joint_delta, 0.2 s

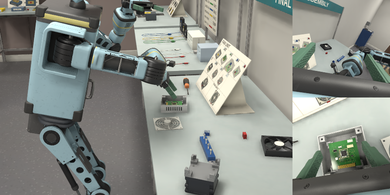R joints 89 4 -98 96 -141 91 104, 475 44 81, 57 -8 -82, -15 -99 -1, 88. L joints 44 47 13 134 -79 64 2, 386 216 460, 49 -87 -7, -86 -49 14, 110. Torso joints 489. Base. Camera 237 -1605 756, 6 92 -39, 100 -7 -2

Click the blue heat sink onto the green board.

R503500503502503504499500 L501500500500500500500500
